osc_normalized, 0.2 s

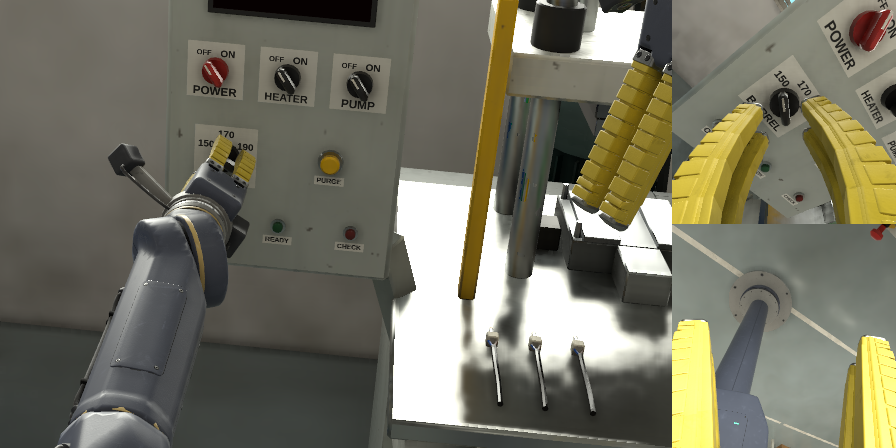R 429 -124 1287, 0 0 -100, 8 -100 0, 110. L 967 46 1119, 91 -42 1, -22 -45 87, 32. Camera -144 385 1571, 84 -37 -40, -37 -93 8

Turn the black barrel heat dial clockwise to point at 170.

[0.000, 0.000, 0.000, 0.000, 0.000, 0.000, -1.00, 0.066, -0.032, 0.005, 0.000, 0.000, 0.000, 0.45]
